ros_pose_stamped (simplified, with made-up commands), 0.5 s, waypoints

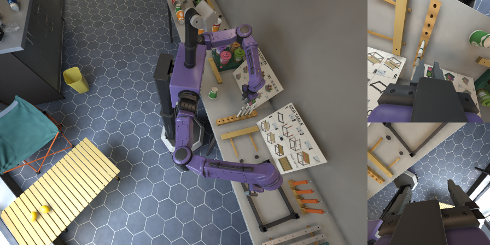R 412 -573 432, 0 0 -100, 0 -100 0, 94. L 450 -3 243, 0 1 -100, -55 84 1, 23. Base. Camera 131 -691 1264, -7 40 -91, 99 17 0
right_pose: {position: {x: 0.4122, y: -0.5730, z: 0.4316}, orientation: {x: 1.000, y: -0.001, z: 0.000, w: 0.002}}
right_gripper: {position: 0.0940}
left_pose: {position: {x: 0.4500, y: -0.0027, z: 0.2429}, orientation: {x: 0.285, y: -0.958, z: -0.006, w: 0.001}}
left_gripper: {position: 0.0232}
base: {forward: 0.0000, left: 0.0000, turn_left: 0.000}

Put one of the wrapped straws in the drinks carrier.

right_pose: {position: {x: 0.4119, y: -0.5724, z: 0.4319}, orientation: {x: 1.000, y: -0.001, z: 0.000, w: 0.001}}
left_pose: {position: {x: 0.4553, y: -0.0332, z: 0.2397}, orientation: {x: 0.252, y: -0.968, z: 0.002, w: -0.003}}
